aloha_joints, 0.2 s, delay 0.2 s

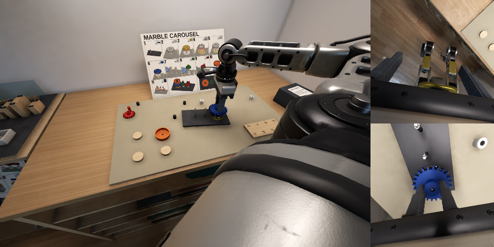R joints 84 99 -90 112 -91 85 -35, 308 -474 874, -1 0 -100, 75 -66 0, 28. L joints 121 40 -80 113 125 -106 81, 317 128 1114, 0 0 -100, 0 -100 0, 110. Torso joints 353. Base. Head -46 46. Camera 96 -58 1228, 49 -50 -72, -72 -70 0
[2.107, 0.690, -1.402, 1.977, 2.174, -1.845, 1.409, 1.00, 1.473, 1.720, -1.566, 1.952, -1.594, 1.488, -0.617, 0.25, 0.353, 0.000, 0.000, 0.000, -0.798, 0.798]

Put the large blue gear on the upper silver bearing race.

[2.107, 0.690, -1.402, 1.977, 2.173, -1.845, 1.409, 1.00, 1.448, 1.715, -1.588, 1.948, -1.608, 1.442, -0.615, 0.00, 0.353, 0.000, 0.000, 0.000, -0.797, 0.798]
